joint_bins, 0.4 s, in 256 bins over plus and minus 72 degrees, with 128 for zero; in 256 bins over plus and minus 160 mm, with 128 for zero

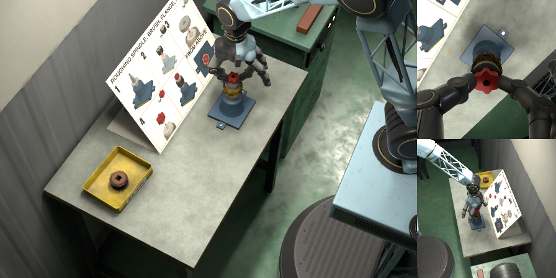R joints -22 19 -32 123 15 41 128, 572 -51 173, 0 0 -100, -85 -53 0, 26, tips 0 -26 175, 30 95 176, 0 24 178, -30 95 176. Torso joints 471. Camera 135 1018 1656, 23 -48 -85, -90 -43 0

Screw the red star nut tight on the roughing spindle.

126 129 125 128 130 129 138 19 128 128 128 128 128 128 128 128 128 128 128 128 128
